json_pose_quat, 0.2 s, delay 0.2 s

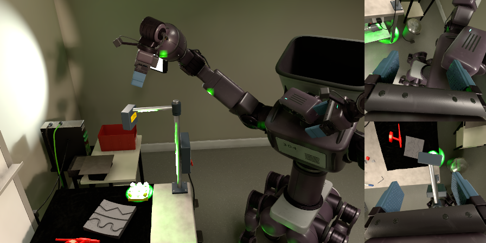R 669 -467 535, 31 -22 -93, -67 -74 -5, 94. L 398 69 432, -8 -79 -61, -93 -16 34, 94. Camera 1251 277 862, -65 -60 -48, -67 74 -3
{"right": {"position": [0.669, -0.467, 0.535], "rotation": [0.045, 0.913, -0.359, 0.187], "gripper": 0.094}, "left": {"position": [0.398, 0.069, 0.432], "rotation": [0.387, 0.731, -0.519, 0.217], "gripper": 0.094}}

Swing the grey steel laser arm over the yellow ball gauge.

{"done": true}
